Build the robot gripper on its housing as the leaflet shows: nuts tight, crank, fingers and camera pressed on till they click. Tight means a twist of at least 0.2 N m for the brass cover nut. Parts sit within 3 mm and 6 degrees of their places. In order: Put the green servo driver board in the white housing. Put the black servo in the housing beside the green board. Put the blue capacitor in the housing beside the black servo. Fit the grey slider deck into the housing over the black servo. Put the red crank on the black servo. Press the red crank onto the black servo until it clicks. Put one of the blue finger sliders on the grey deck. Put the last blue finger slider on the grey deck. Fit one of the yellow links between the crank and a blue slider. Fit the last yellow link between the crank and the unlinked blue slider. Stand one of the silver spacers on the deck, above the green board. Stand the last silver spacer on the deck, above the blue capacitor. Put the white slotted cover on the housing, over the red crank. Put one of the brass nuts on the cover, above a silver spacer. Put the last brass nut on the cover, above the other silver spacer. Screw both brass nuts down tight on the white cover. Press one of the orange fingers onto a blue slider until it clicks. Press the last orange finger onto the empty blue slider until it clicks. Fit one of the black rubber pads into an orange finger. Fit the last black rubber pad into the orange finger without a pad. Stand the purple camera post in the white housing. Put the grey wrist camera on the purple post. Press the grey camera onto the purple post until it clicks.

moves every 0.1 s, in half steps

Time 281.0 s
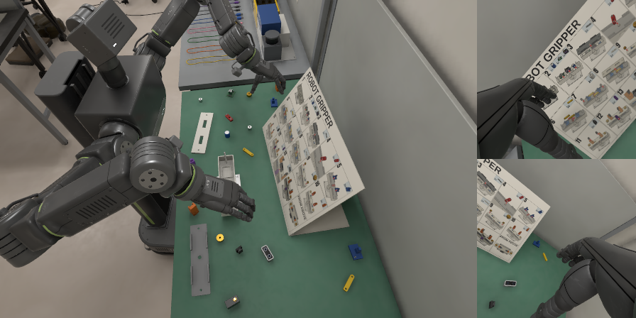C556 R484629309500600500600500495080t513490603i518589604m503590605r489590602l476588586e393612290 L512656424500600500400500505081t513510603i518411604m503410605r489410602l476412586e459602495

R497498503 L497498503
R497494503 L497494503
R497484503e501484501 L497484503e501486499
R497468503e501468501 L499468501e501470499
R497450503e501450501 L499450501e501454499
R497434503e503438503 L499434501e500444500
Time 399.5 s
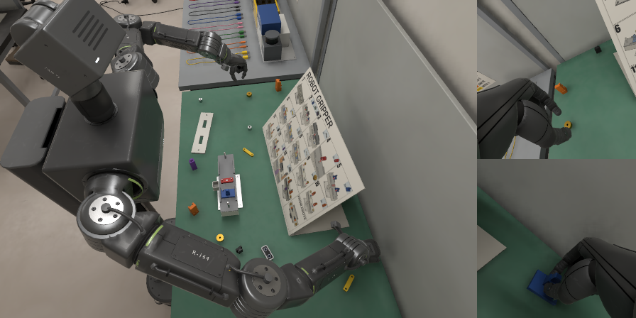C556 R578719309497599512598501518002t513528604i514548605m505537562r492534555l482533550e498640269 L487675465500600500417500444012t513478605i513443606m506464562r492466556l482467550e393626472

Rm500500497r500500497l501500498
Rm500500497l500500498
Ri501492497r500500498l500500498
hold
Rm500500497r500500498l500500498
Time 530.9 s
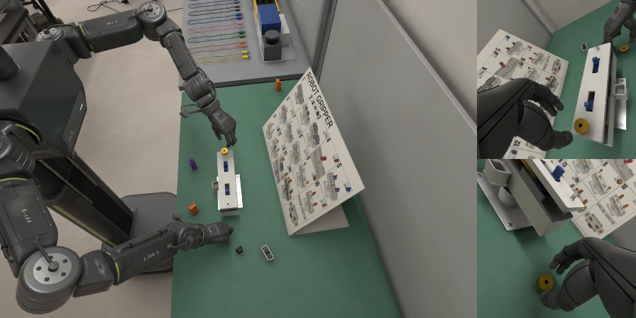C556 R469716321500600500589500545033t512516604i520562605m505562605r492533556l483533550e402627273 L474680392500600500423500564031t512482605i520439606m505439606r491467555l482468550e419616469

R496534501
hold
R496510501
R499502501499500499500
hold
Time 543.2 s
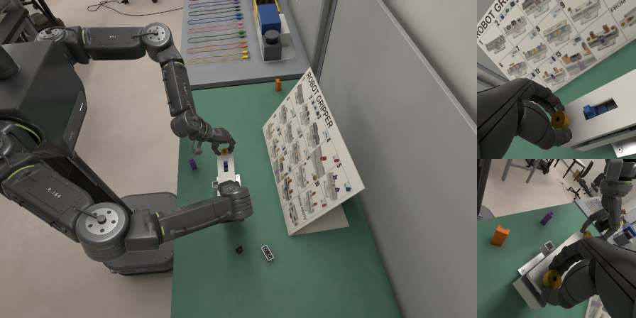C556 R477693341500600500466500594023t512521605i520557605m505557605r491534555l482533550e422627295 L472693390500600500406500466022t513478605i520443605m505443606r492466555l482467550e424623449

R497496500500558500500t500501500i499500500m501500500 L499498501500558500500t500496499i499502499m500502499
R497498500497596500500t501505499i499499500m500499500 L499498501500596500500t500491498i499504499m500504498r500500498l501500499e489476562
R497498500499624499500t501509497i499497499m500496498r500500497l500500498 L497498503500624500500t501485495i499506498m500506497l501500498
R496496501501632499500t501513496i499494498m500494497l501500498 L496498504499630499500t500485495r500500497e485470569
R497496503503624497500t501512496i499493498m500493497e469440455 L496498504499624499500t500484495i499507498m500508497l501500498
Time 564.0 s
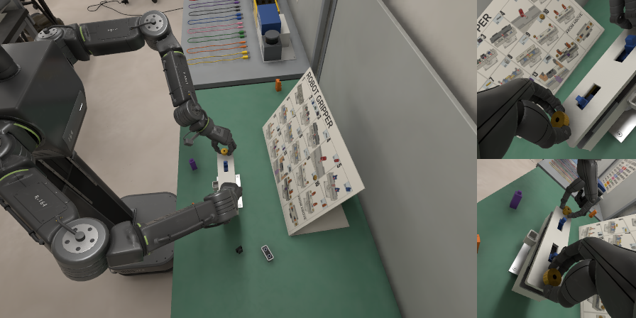C556 R477694341500600497521503598018t512526603i520556605m505555604r492534554l482533548e415623284 L473694390499600501402499520018t514476604i520445605m505445605r492466553l483467549e423617458

R497496503506614497500i498491498l501500498 L497498503497616500500t500487496i499507498m500507497r500500498l501500498
R494496503506604497500t502512496m500494498r500500498e494436492 L497498503497606500500t500488496r500500498l500500498e497470508
R493496504504596499500r500500498l500500498e494466494 L500496503497596500500m500508497r500500498l500500498e499486504
R494496506504592499500r500500498l500500498 L501496501496590499500t500489497i499508498r500500498l500500498
R496496504503596497500 L501496501497594497500
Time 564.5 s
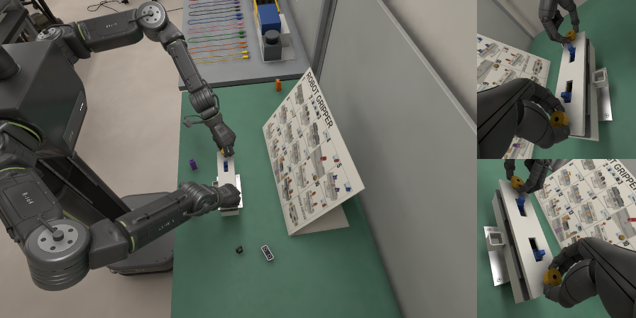C556 R477694341499600498574502567017t513526603i520556605m505554604r492533551l483533546e412614281 L472694390499600502434498575017t513475603i519445605m505444605r492466550l483467546e422613462

R499496504501610496500t502512497r500500498l500501498 L499496501496608499500r500500498l500499498
R500496503501624496500 L497496503497624500500e498608473
R500496503500640497500 L497498503496640501500t498486495i500506498m500505498r499499498
R501496501499646496500r500501499l500501499e555520569 L497498503494646503500
R500496503499618496500 L494496500492616503500t497488496l500499499
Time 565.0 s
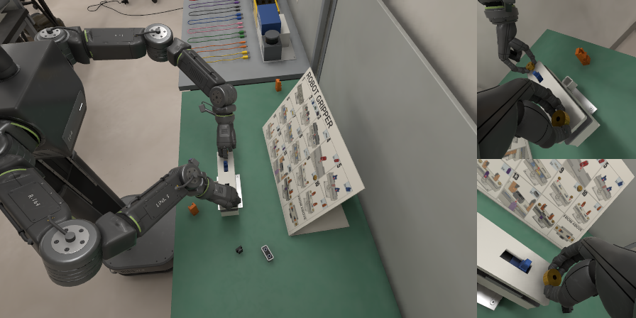C556 R477694341498600501599502489017t512525604i520556605m505554604r492534548l482534543e415620284 L473694390501600504511496599017t514475604i521445605m505445605r491466548l482466544e422630456

L494496500492574503500
R499496501497536497500
R499496501t504514495i499494498r499501499 Li498508498m500507498r500499500l500499500
hold
L496496499
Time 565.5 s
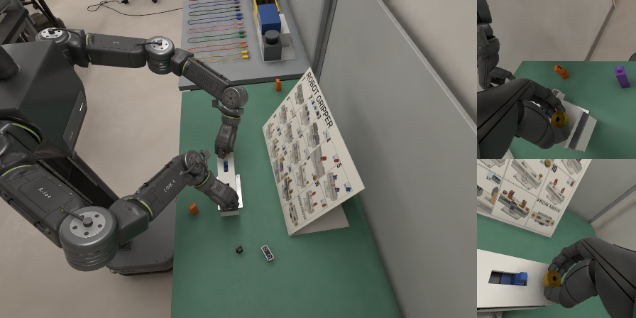C556 R477694341500600500591500458017t511524604i520554605m505554604r492535547l482535543e419621290 L473694390500600500542500591018t513475604i520446605m506445605r491465547l482465543e423633447

hold
R499496501499498501500t504512497i499495499m500497499r500501500 L497496500500498500500t499490497i499505498m499505498
R499496501499476501500t502504499i500498499m500499499 L497498500500476500500t500496499i500502499m500502499e499492524
R500496500500446500500t500499500i500501500m500501500r500499500 L497498500500446500500t500500499i500499500m500499500
R499498501500408500500t500499500i500501500m500501500r500499500e466486455 L499498501501406499500t500501500i500498500m500498500
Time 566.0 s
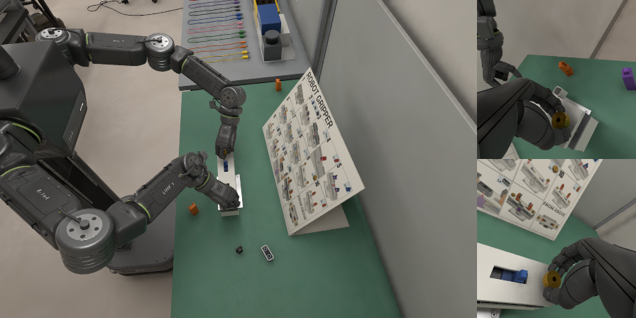C556 R477693341500600500596500472020t511522604i520555605m505555604r492535547l482535543e418620289 L473694390500600501528499596020t512478604i520445605m506445605r491465547l482465543e423632450

R497498500500378500500t500499500i500502500m500502500 L497498503500376500500t500501500i500498500m500497500
R496498499500374500500t500499500i500503500m500502500 L494498503497374500500t500501500i500498500m500497500e489432579
R496498499500384500500i500502500m500502500 L492496500494386500500i500498500
R499498499503400500500t500499500e489482483 L493496499494402500500t500501500e506388500
R499496499503410500500e503460506 L494498500496412499500t500501500m500499500r500501503l500500502e513370453
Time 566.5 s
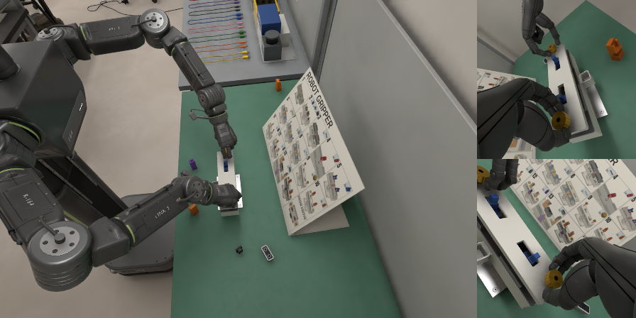C556 R477694341499600499590502544024t511521604i520558605m505558604r492535547l482535543e412616281 L473694390500600502456498590025t512479604i520442605m506441605r491465547l482465543e421619463

R501496499501420499500 L494498503497420500500e510384442
R503494497503426497500 L492498503497426500500r500501502e504440467
R503494500503430497500 L492496503496428501500r500500501l500501501e500504503
R501494501501432499500 L496496501497430500500t500501500r500500502l500500501e497538523
R499496504501418499500 L500496503497416497500i500499500l501502503
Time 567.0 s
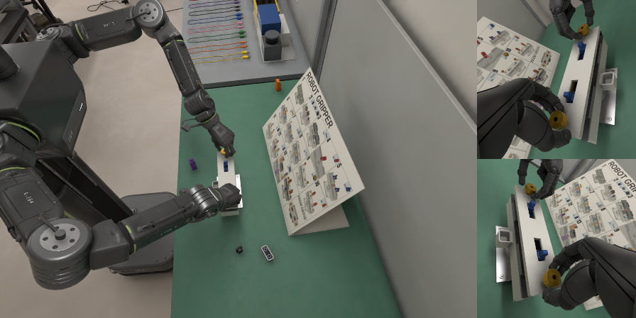C556 R477694341499600499559501580025t511521604i520558605m505558604r492535547l482535543e413614281 L472694390499600501419498559027t512480604i520441605m506441605r491466551l481465546e422608459

R497498503500392500500 L501496501500392497500e507546484
R497498503503366500500m500501500r500500502l500498502 L501496501500366497500r500500502l501501502e514530446
R497496503504348501500t501499500i500501500 L501496499500350497500l500500501
R496496504507362501500 L500496500501362496500r500500502l500500501e517522409
R494494506507404501500r500500502l501500501 L497496500501404496500t501500501l500500501
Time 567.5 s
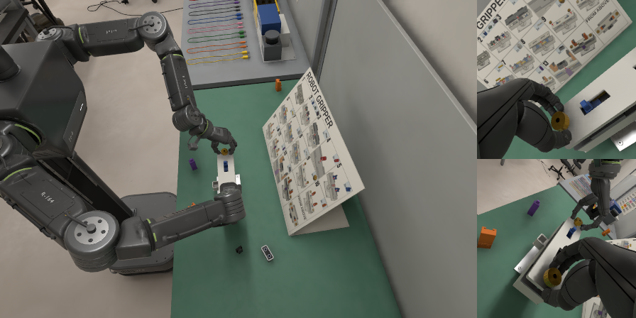C556 R477694340500600499481501598027t512520604i520559605m505559604r492535549l482533545e419626290 L473694390499600500402499480028t512481604i520440605m506441605r492466554l482467549e424615451

Rl501500501 Lr500500502l500500501
R493496504500478500500l500500502
Rr500500502l500500502
Rm500501501r500500503l500500503
Rt501499501l500500503
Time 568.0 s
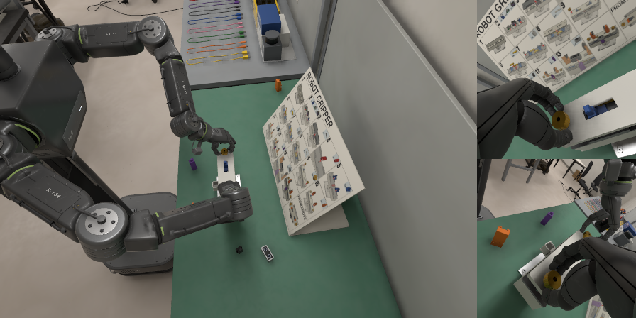C556 R477693341500600500466500594027t512520604i520559605m505559605r492534553l482533548e422627295 L472693390500600500406500466028t513481605i520440605m506441605r492466555l482467550e425616446

Rt501503501i500497501m500496501r500499503l500500503 Lt500495500i500504500m500505500
Rt501504500m500495500
R497498503500512500500t500505500i500495500m500495500 L497498503500512500500t500495500i500504500m500504500
R499498501500538500500t500504499i500498499m500498499 L497498503500538500500t500498499i499500500m500501500
R499498501499574499500t500508498i499497499m500496498r500501498l501500498e464486445 L497500503500574500500t500493498i499502500m500503499r500500499l501500499e493504561
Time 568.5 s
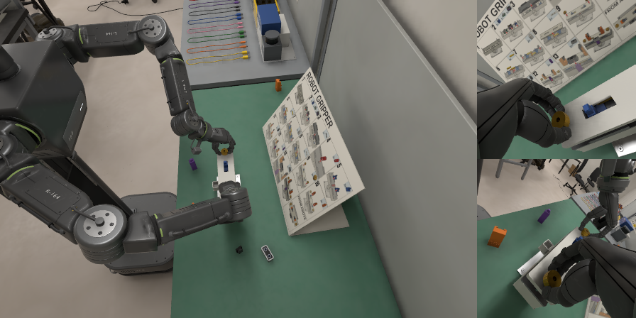C556 R477694341500600500475500597020t513523604i520556605m505556605r492533555l482533550e421627294 L473693390500600500403500475020t513477605i520444605m506444605r492466555l482467550e425615447

R497498500499610499500t501512497i499496499m500495498r500500497 L497500503499610501500t500488496i499504499m499505498r500500497l501500498
R496498501500630497500i499494499m500494498e446458424 L497498503500628500500t500485495i499506498m499507497
R496496501501628499500t502512497i499493498r500500498l500500498 L497498503499628499500r500500498l500500498
R497498503503618497500t502513496i499492497m500493497r500500498e476434465 L497498503499618499500t500485496i499506498m500508497r500500498l500500498
R497498503504606499500r500500498l501500498 L497498503497608500500t500486496r500500498
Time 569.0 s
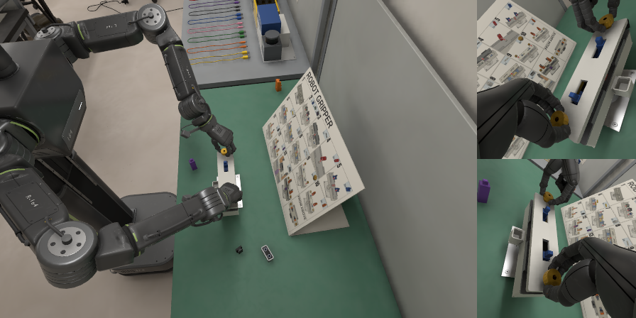C556 R477694341499600497550503587017t512525604i520556605m505554605r492534551l482533547e413620282 L472694390499600502413499549017t514474604i519445605m504444605r492466552l482467546e422613459

R496496501506596497500r500500498l501501498e500436500 L497498503497598500500t499486496r500500498l500500498e497470503
R494496503504588499500i498493498r500500498 L501496501496590499500
R496496504504586499500r500500498l500500498 L503496500497584497500t500488496i499508498m501510496r500500498l500499498
R496496504503590497500 L503496500497588497500
R499496504501606496500 L500496500497604500500
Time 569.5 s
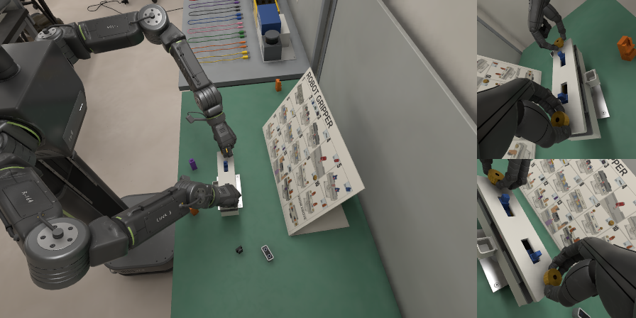C556 R477694341498600499589502545017t511526604i520556605m505555604r492533549l482533544e412613281 L473694390500600503454498589017t514476604i519446604m505446604r492466549l482466544e421615462

R500496503501624496500t504512496i499492498r500501499l500501499 L499496501496624501500t499485495i500505499m500507498r500499498l500499499
R500496503500642497500e540530548 L497496503496640501500
R500496503499646496500 L496496501493646501500e516566381
R500496503499612496500 L494496500492612503500
R500496503499570496500t504513496m500495498r499501499l500501499 L494496500494570503500t497486495r500499499
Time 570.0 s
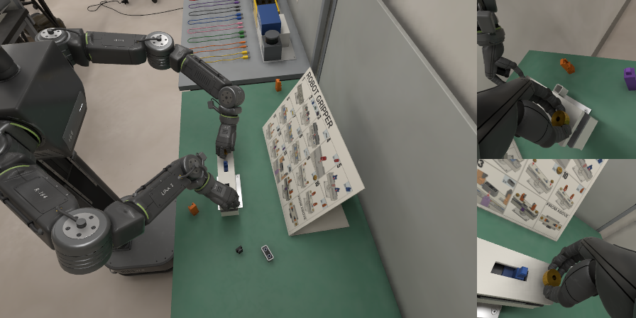C556 R477694341499600500596501471017t512525604i520555605m505554604r492534548l482534544e418618288 L473694390501600502529498596017t515475604i521445605m505445605r492465547l482465543e423631451

hold
hold
L496496499
Rt505515496m500496499r500501500
hold
R499498501500500500500
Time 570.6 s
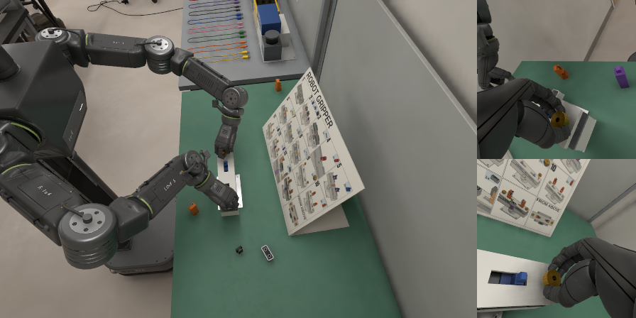C556 R477694341501600500591500458017t512524604i520555605m505554605r491536547l482535543e420619290 L473694390500600500542499591017t513476604i520446605m505445605r492464547l482465543e423632446

hold
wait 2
R499498501499472501500t505513496i499495499 L497496500500472500500t499487497i499504499m500506498
R500496503499442501500t502506499i499498500m500498500 L497498500500440500500t499495499i499502500m500503499
R500496503499402501500t500499500i500501500m500501500e463484455 L499498501500400500500t500501500i500499500m500499500e485476600
R500498503499376501500t499499500 L499498501499376499500i500499500
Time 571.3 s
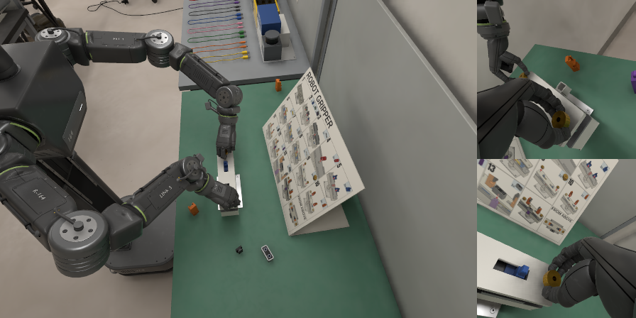C556 R477694341499600500599501487020t513522604i520556605m505555605r491536547l482535543e417618287 L473694390501600502512498599020t512477604i520444605m506445605r492464547l482465543e422631454

R499498501500374500500t499499500i500502500m500502500 L496498501497376500500t501501500i500498500m500498500
R496498499501386499500t499499500i500503500m500502500e479464476 L492496500496388499500t501502500i500498500m500497500e496412544
R496496499501400499500t500498500m500502500e490472490 L492496500493402499500e506388500
R499496499501410499500i500501500e504458507 L493496501496410499500e510386470
R501496499501416499500i500499500e504484507 L493498501496416501500e507418470
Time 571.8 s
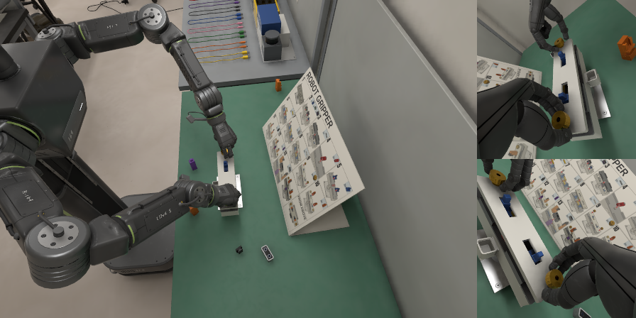C556 R476694341498600499586502550025t512521604i520558605m505558605r491536547l482535543e413613282 L473694390501600502450499586025t513479604i521442605m506442605r492464547l482465543e422614462

R504494499503420497500i500499500 L493498501496420501500t500501500m500499500r500500501l500501502e503476489
R503494500503422497500m500500499 L494496500497420500500i500499500r500501503l501502503
R501494501501416499500 L499496501497414497500r500502506l501502505
R497496503501394499500 L500496500499394496500
R497496503503370500500 L503496500499370496500l500500503
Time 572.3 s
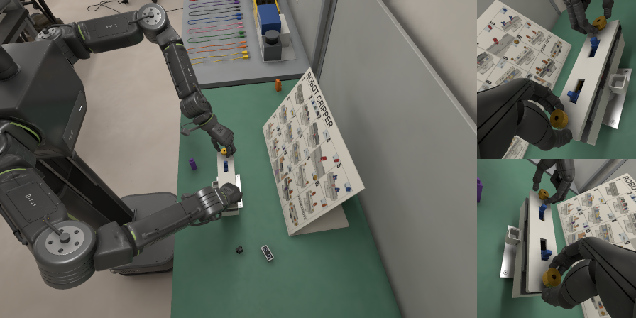C556 R477694341499600497541503591025t512520604i520558605m505558604r491536547l482535543e413618282 L472694390499600501409498541027t513480604i521441605m506441605r492466553l482467548e422614461

R496496504504350501500 L503496500499352496500r500500502
R496496504507352501500e564550597 L500496500500352497500l500500501e521524405
R494496506507388501500 L497496500501390496500r500500502l500500501
L496496501503434497500t500501500
hold
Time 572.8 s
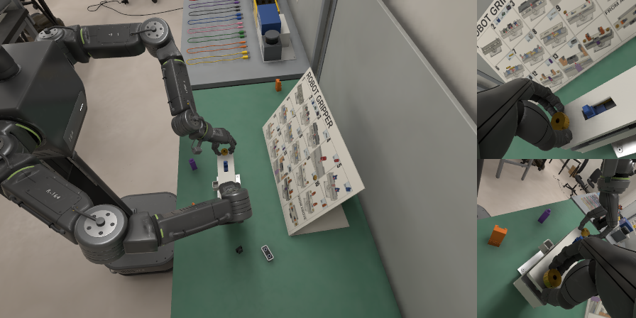C556 R477694341500600500468500595025t512520604i520558605m505559604r491536547l482535543e421627294 L473694390500600500405500468027t513481604i521441605m506441605r492466555l482467550e424618448

L494498503
Rt500499500i500501500r500498502l500499501
Rm500501501r500498505l501498504
Rt501504500i500498500m500498501r500499508l501498507 Lt500497500i499504500m500503500
Rt501505500i500496500m500496500r500500506 Lt500496500i499505500m500505500
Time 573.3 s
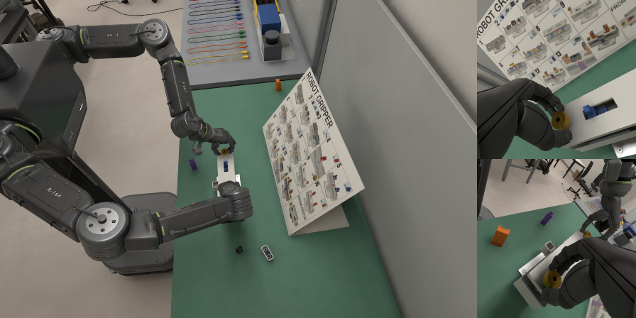C556 R477693341500600500466500594025t512520604i520558605m505559605r492534552l482533547e422627295 L473693390500600501406500466026t513480604i520442605m506441605r492466555l482467550e425618447

R499498501499506499500m500495500 L497498503500506500500t500496500m500505500
R497498503499530499500t500503500i499499500m500499500l500500501 L497498503500530500500t500496500i500501500
R497498500499562499500t501509498i499497499m500497499r500500499l500500499 L497498503500562500500t500496499i500503499m500502499e495486542
R497498500499600499500t501515495i499494498m500494497r500500497l500500498 L497500503499600501500t500491497i499506498m499504498r500500498l500500498
R497498500500626500500t502515495i499493498e450464425 L496498501499626501500t501485495i499508497m499507497l501500498e488474575
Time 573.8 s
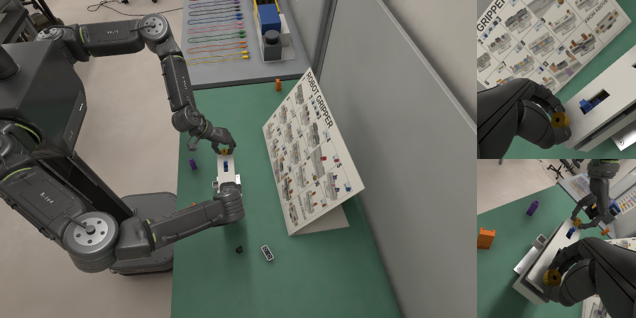C556 R477694341500600498498502600018t512525604i520556605m505555605r492534553l482533548e418626290 L473694390499600501400499497018t513476604i520446605m505445605r492466554l482467549e424617452

R496498501501630499500t503515495i499491497m500493497r500500498l501500498 L496498501497630500500i499507498r500500497
R497496503503622497500i499490498r500500498l501500498 L496496504497622500500t500486496i499508498m500507498l501500498
R496496504506610497500t502514496m500493498r500500498 L497498503497610500500r500500498e492458520
R494496503506598497500r500500498l500500498e497434497 L497498503497600500500r500500498l500500498
R493496504504590499500e497468497 L499496501497590497500t500488497i499510498m500508497r500500498l500500498e500488500
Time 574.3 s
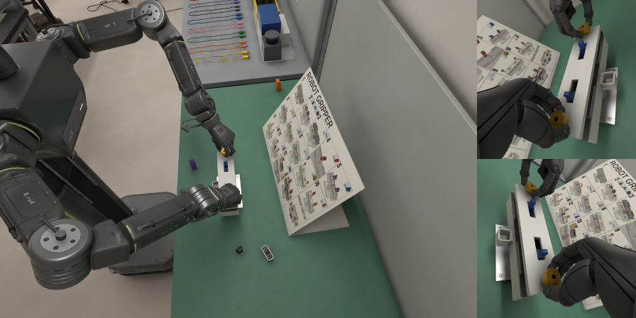C556 R477694340500600498567502574016t512525604i521556605m505553604r492534550l482533546e412615281 L472694390498600502426498567017t513474603i520445605m504444605r492466551l483467546e422610460

R494496506504584499500m500496498r500500498l500500498e493510490 L501496501497584497500
R494496506501584499500e489542489 L501496501497582497500r500500498l500500498e497548525
R497496506500598497500t504513496m500495498r500501498l500501499e499548496 L500496503497596500500e492612520
R500496503500616497500t506512496i498492497l500501499 L499496501497614500500t499487496i498506498m501506498r500499498l500499499
R501496501500634497500t506511497m500493498 L499496504496634501500t498488496m501505498
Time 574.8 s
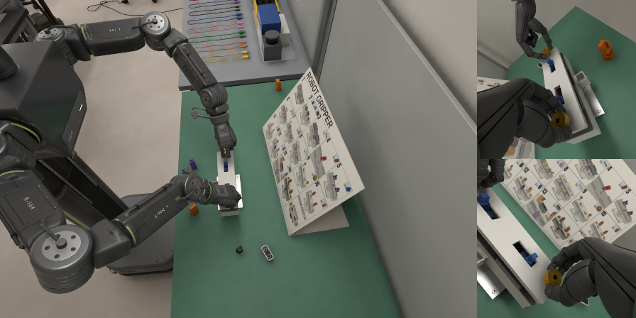C556 R477694341498600499597502522017t511526604i521555605m505555605r492535548l482534544e411619280 L473694390500600503477497597017t515476604i520447606m505446605r492466548l482466544e421621462

R501496501500648494500r500501499l500501499e551522562 L499496504494648503500t497489497i499504498m501503499
R501496501500628494500t505514496i497491497m500493498 L496496501492628503500t497491497r499499499l500499499
R500496503499588496500e544500558 L494496500492586503500i499508497m500505498
Rm500495498r499501499 Lt497489496i498510497m500507497r499499499
Rt505516495i499492498 L494496500499518501500t498487496r500499500
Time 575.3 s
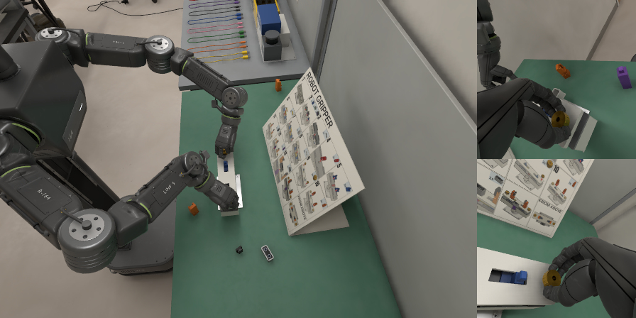C556 R477694341500600501592500460017t512524604i519555605m505553604r492536547l482535543e418622289 L473694390500600500539500592018t513476604i521446605m506445605r491465547l482465543e423632447

Lt499486496i498508498
Lr500499500
hold
R499498501500500500500
hold
hold
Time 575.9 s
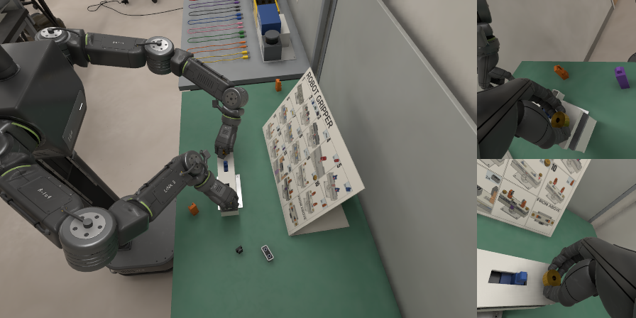C556 R477694341500600500591500458017t512524604i520555605m505554605r491536547l482535543e419621290 L473694390500600500542500591018t513476604i520447605m506446605r492464547l482465543e423632446

hold
hold
R500498503499474501500t503508498i499496499m500498499 L497498500499472499500t500492498i499504499m500503499
R500498503499442501500t500501500i500499500m500499500 L499498501499442499500t500499500i500501500m500501500
R500498503499402501500t500499500i500501500m500501500e464482453 L499498501501400499500t500501500i500499500m500499500e483478602
R499498501499376501500t500499500i500502500m500502500 L497498503500376500500t500501500i500498500m500498500
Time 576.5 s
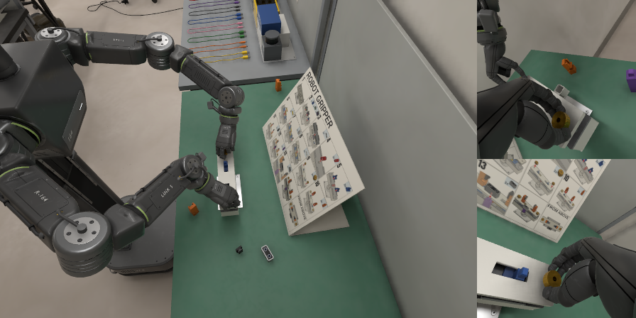C556 R477694341499600500598501479020t512522605i520555605m505555605r491536547l482535543e417621286 L473694390500600501521499598020t512478604i520445606m506445605r492464547l482465543e422631454

R497498500500374500500t500499500i500503500m500502500 L496496501497374500500t500502500i500498500m500498500e489430579
R497496497501386499500t500498500i500503500m500502500 L493496501496388499500t500502500i500498500m500497500
R499496499503402497500m500502500e489478483 L493496501494402497500e506390503
R499496499503410497500e506454508 L493498501496412499500i500498500r500500501l500500501e510390476
R501496499501416499500e509472511 L493498501497416500500m500499500r500502503l500501503e507424476
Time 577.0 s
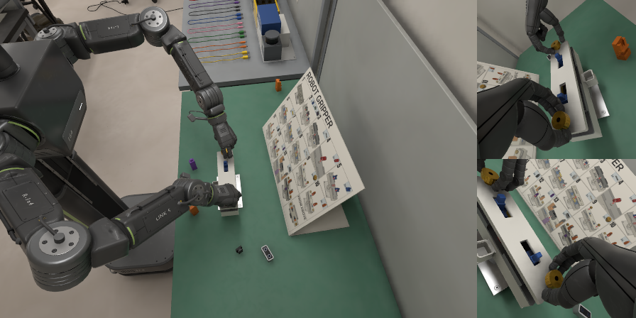C556 R476694341499600499589502545025t512520605i520559605m505558605r491536547l482535543e412615281 L473694390500600502455498589025t512480604i520442606m506442605r492464547l482465543e422615462

R503494497501418499500 L493498501496418501500r500502505l500502505e501486496
R503494500501420499500 L494498503497416500500t501501500i500499500r500501503l500501503
R501496501501410499500t501499500r500499503l500499503 L499496501497406497500
R499496504501386499500m500501500 L501496501499386496500t500501500m499500500r500500502l501500501
R497496503503364500500r500498505l501498503 L503494500499364496500
